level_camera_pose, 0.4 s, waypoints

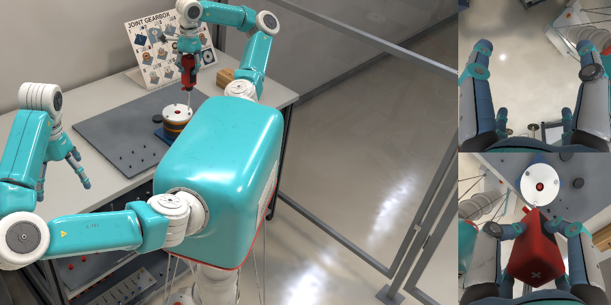R -90 782 1376, 0 100 -2, 73 1 69, 35, tips 0 -23 122, 25 0 122, 0 25 123, -23 0 122. L -351 745 776, 0 100 0, 33 0 94, 126, tips 0 73 123, 73 0 123, 0 -73 123, -73 0 123. Base. Camera 1947, 4 64 77, 100 -6 0
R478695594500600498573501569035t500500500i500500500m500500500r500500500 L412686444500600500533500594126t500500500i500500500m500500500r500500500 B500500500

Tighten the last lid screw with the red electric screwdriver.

R478697594501600498573501569020t500530481i460500471m504458469r539500472
